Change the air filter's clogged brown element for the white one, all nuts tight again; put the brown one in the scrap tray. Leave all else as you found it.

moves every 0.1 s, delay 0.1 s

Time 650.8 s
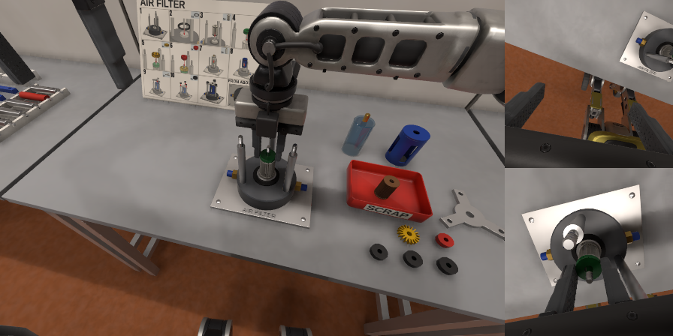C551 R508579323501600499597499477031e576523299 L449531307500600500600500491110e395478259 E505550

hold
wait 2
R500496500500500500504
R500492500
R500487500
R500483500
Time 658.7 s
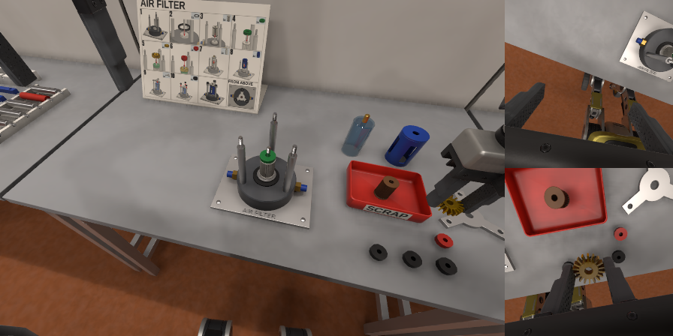C551 R578573293500600501597500478038e629528241 L449532307500600500600500491110e395478260 E505550

R479461510
R471466512
R465472514
R460480518
R458486520e473483542
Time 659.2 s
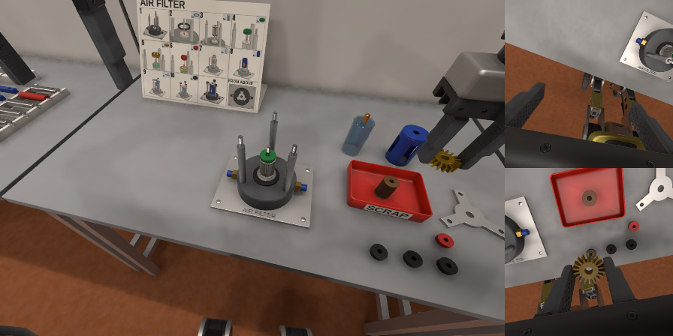C551 R564554299500600500597500478038e623519259 L449531307500600500600500491110e395478259 E505550

R456493521
R456498520
R456501519
R457501519
R456500518e464492527
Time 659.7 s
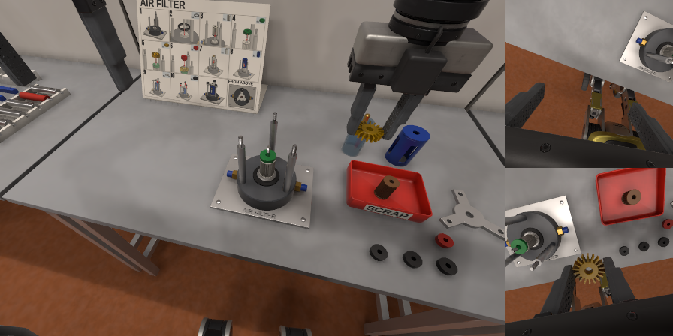C551 R540552310500600500597500477038e606513280 L449532307500600500600500491110e395478259 E505550

R455500517
R455500517
R456502518
R460505518
R466510517
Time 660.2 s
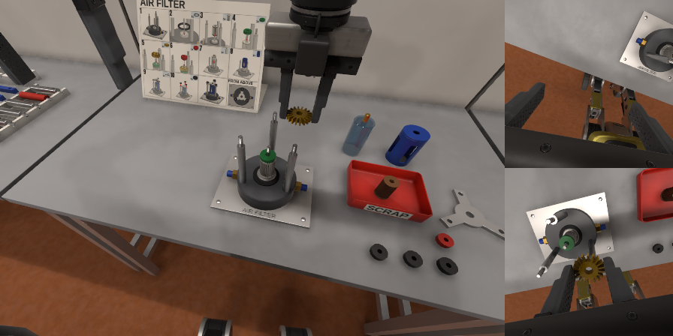C551 R516552320500600500597499477038e585510294 L449531307500600500600500491110e395478259 E505550

R478519511
R490527505
R498528501
R500524500
R500518500
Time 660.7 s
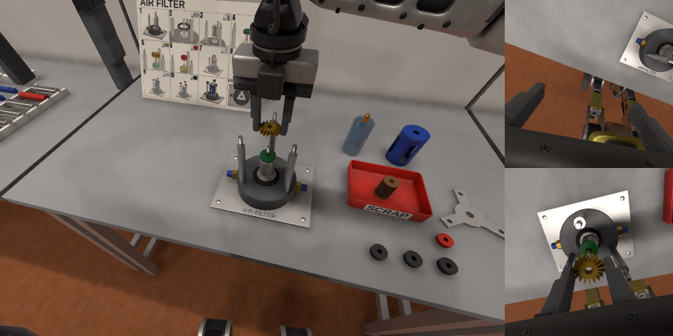C551 R508564323500600500597500477038e575515298 L449531307500600500600500491110e395478259 E505550

R500512500
R500509500
R500508500
R500507500
R500506500
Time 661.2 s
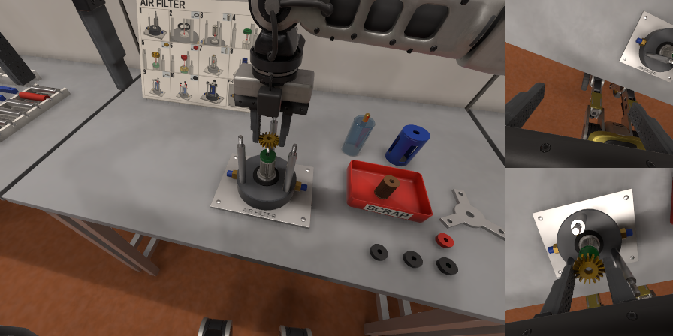C551 R508570324500600500597500478038e576519299 L449531307500600500600500491110e395478259 E505550

R500504500
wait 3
R500500500
R500501499
R500503499
R500504500
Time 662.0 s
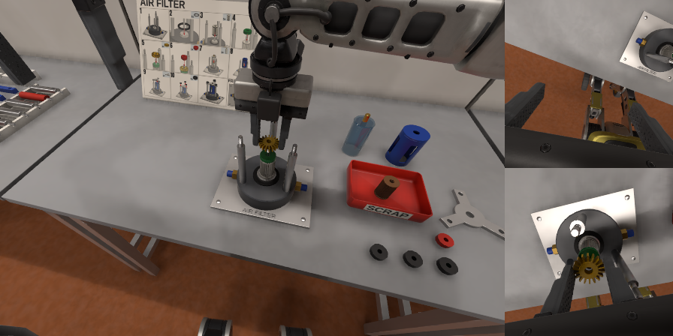C551 R508571323500600500597500478038e576520299 L449531307500600500600500491110e395478259 E505550

R500504500
R500503500
R500503500
R500503500
R500503499
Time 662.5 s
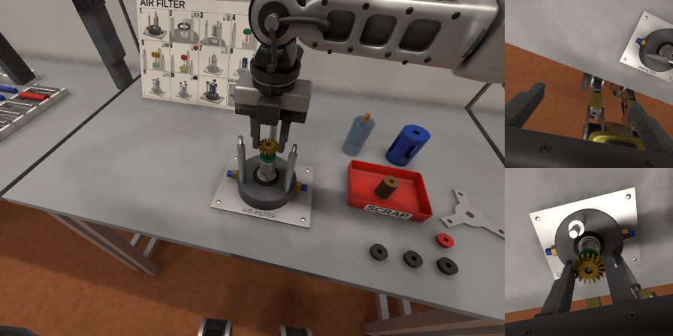C551 R508573323500600500597500478038e576521299 L449531307500600500600500491110e395478259 E505550

R501503499
R501504500
R501504500
R500503500
R500503500
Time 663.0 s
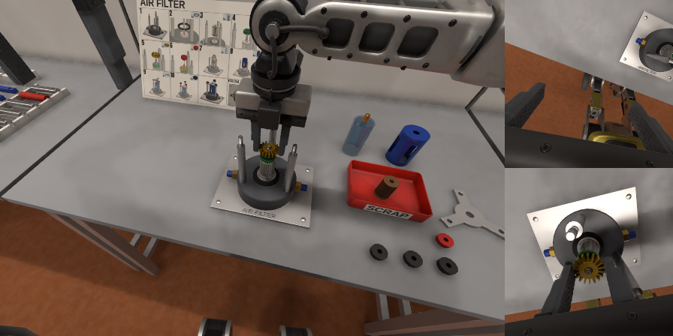C551 R508575323500600500597500478038e576522299 L449531307500600500600500491110e395478259 E505550

R500504500
R500500500
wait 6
R500501500
R500503500
R500504500
R500505500
hold
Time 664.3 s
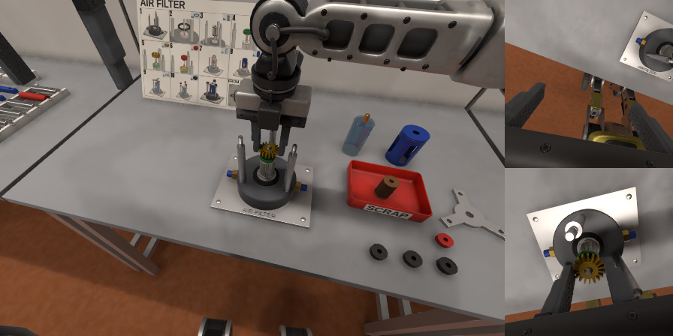C551 R508575323500600500597500478038e576522299 L449531307500600500600500491110e395478260 E505550

R500504500
hold
R501504499
R500504499
R499504500
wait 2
R500501501
hold
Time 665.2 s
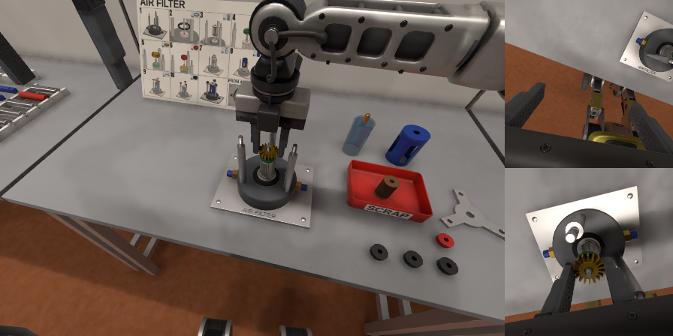C551 R508576323500600500597500478038e576522299 L449531307500600500600500491110e395478259 E505550

R501502500
R500504500
R500504500
R500503500
R500504500
R500505500
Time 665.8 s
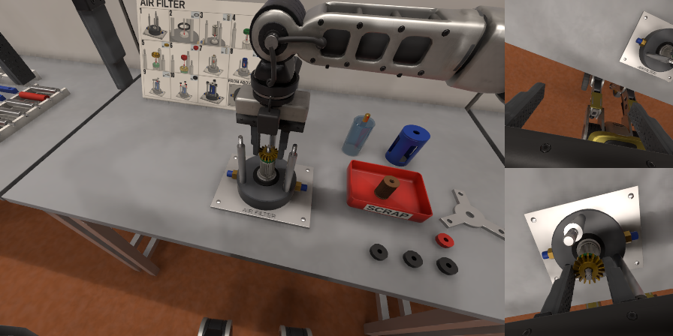C551 R508578323500600500597500478038e576523299 L449531307500600500600500491110e395478259 E505550

hold
R500506500
R500505500
hold
R501504500
hold
R500500501
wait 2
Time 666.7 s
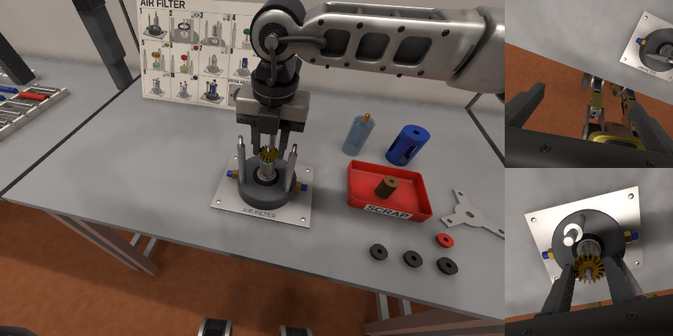C551 R508578323500600500597500477038e576523299 L449531307500600500600500491110e395478259 E505550

R500500500
hold
R500500500500500500514
R500500500500500500512
hold
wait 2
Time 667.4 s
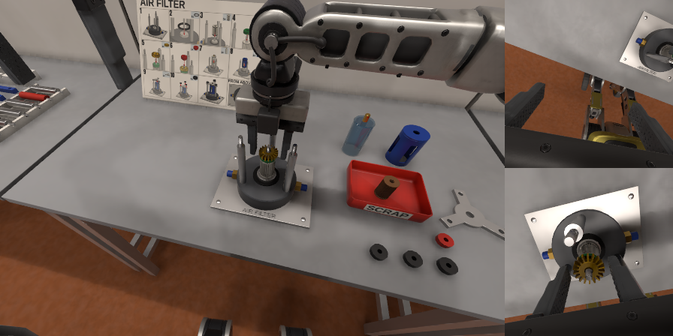C551 R508578323500600500597500477050e576523299 L449531307500600500600500491110e395478259 E505550

hold
R500497500500500500492
R500493500
R500487500
R501483500
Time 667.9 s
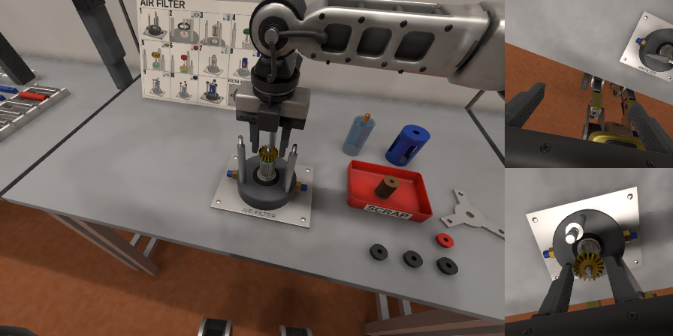C551 R508576323500600500597500477042e576522299 L449531307500600500600500491110e395478259 E505550

R500478500
R499473500
R499466500
R502463499
R514467494
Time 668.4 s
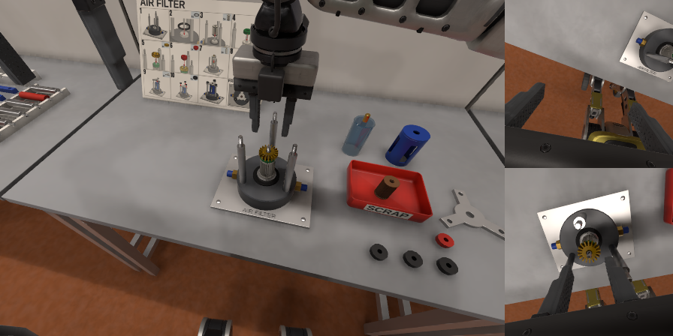C551 R508561323500600500597500477042e576516298 L449531307500600500600500491110e395478259 E505550

R527476488
R538489484
R543499482
R545504481
R546506480
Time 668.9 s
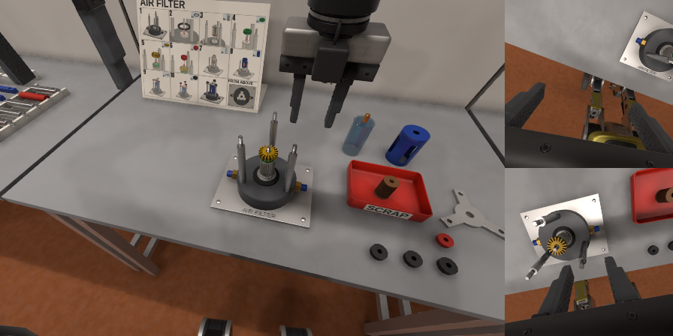C551 R526553316500600501597500477042e590512292 L449531307500600500600500491110e395478259 E505550

R545507480e540506472
R543508482
R543511482
R544515482
R544517482
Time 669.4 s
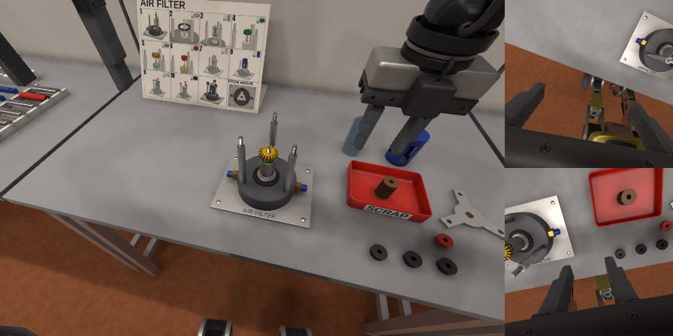C551 R547557307500600501597500478042e611517276 L449532307500600500600500491110e395478259 E505550

R544517483
R542516483
R541516483
R542518485
R543520487
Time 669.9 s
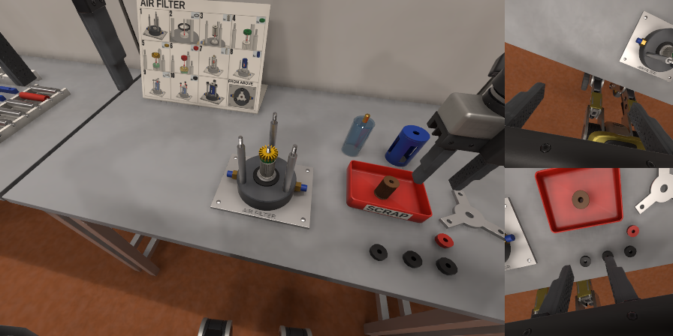C551 R570566297500600500597500478042e626525253 L449532307500600500600500491110e395478259 E505550

R541522487
R538524487
R531529489
R523533492
R514534495
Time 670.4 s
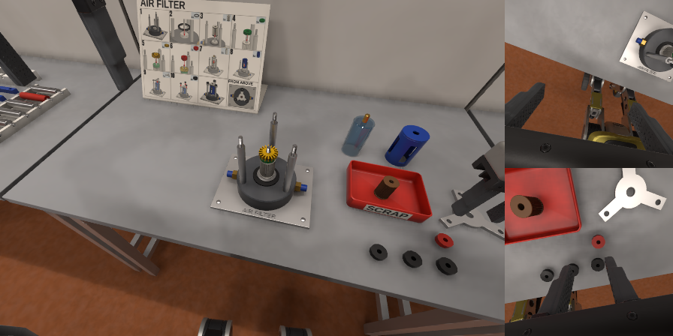C551 R592581290500600500597500478042e630528230 L449531307500600500600500491110e395478259 E505550

R508533498
R505530499
R503526499
R501521500
R500517501
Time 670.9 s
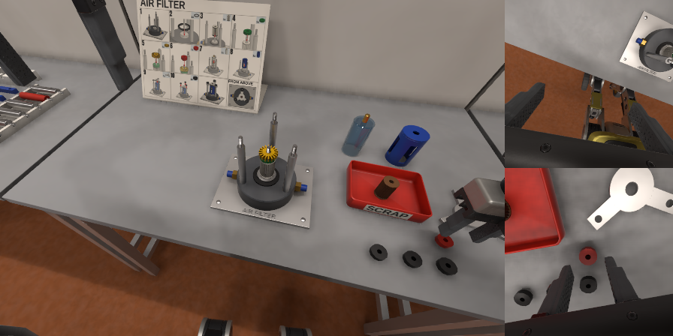C551 R596597289500600500597500478042e630530227 L449532307500600500600500491110e395478259 E505550

R500513500
R501510500
hold
hold
R500500500
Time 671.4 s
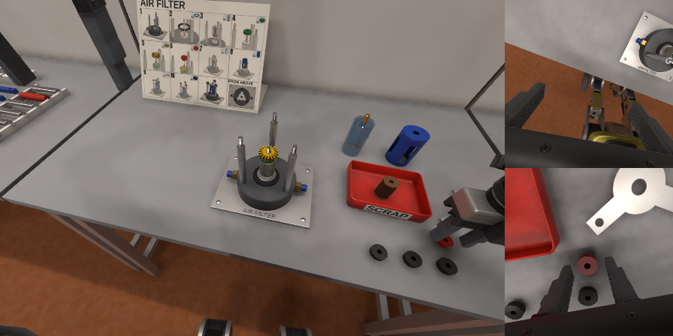C551 R596602289500600500597500477042e630531228 L449532307500600500600500491110e395478259 E505550

hold
R500500500500500500493
R500501500
R500502500
R500503500
R499503500
R499503500
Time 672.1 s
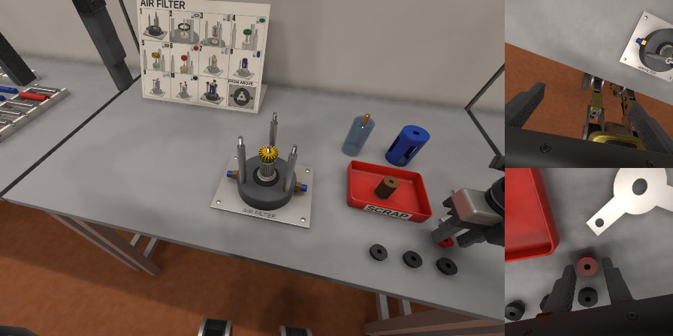C551 R596603289500600500597500478035e630531228 L449532307500600500600500491110e395478259 E505550

R499503500
R500504500
R500503500
R500503500
hold
